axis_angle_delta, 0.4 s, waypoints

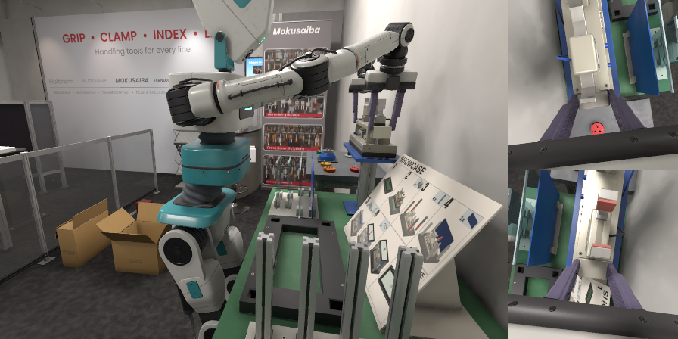R 572 43 1141, 1 26 -97, 100 2 1, 54. L 565 316 1141, 2 -26 -96, -100 -3 -1, 60. Base. Camera 364 -892 1223, -21 95 -25, 98 21 0

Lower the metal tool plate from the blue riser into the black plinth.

right position: -0.2 -0.1 -0.3; rotation: -0.71 0.70 -0.06 0.5; gripper: 8.8
left position: -0.3 0.0 -0.4; rotation: 0.74 0.67 -0.01 0.5; gripper: 8.5
base: 0.0 0.0 0.0
